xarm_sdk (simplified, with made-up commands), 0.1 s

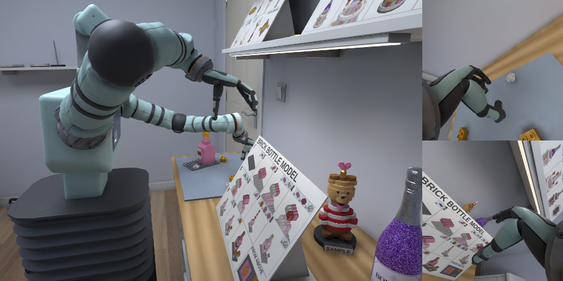R 413 -266 383, 16 -27 -95, 93 -27 24, 81, tips 13 -10 103, 18 89 104, 3 89 105. L 610 130 89, 0 0 -100, -92 -39 0, 28, tips 13 -11 90, 13 -67 91, 5 -36 63. Base. Camera 228 -883 504, 19 94 -29, 98 -20 -2
right.set_servo_cartesian([413.0, -265.6, 383.1, 166.1, 12.2, 70.9])
right.set_gripper_position(850)
right.move_thumb(12.7, -10.3, 103.3)
right.move_index(17.8, 89.0, 104.3)
right.move_middle(3.4, 89.5, 105.3)
left.set_servo_cartesian([610.3, 129.7, 89.0, 179.7, 0.1, -67.3])
left.set_gripper_position(294)
left.move_thumb(12.5, -11.4, 90.4)
left.move_index(13.1, -67.5, 91.3)
left.move_middle(5.3, -36.2, 62.6)
base.move(0.0, 0.0, 0.0)

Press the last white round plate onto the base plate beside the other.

right.set_servo_cartesian([413.0, -265.9, 382.9, 166.0, 12.2, 70.9])
right.move_thumb(12.6, -10.2, 103.3)
left.set_servo_cartesian([634.8, 126.4, 84.9, 180.0, 0.1, -59.6])
left.set_gripper_position(299)
left.move_thumb(12.6, -10.9, 91.0)
left.move_index(13.3, -67.1, 91.3)
left.move_middle(5.3, -36.3, 61.9)
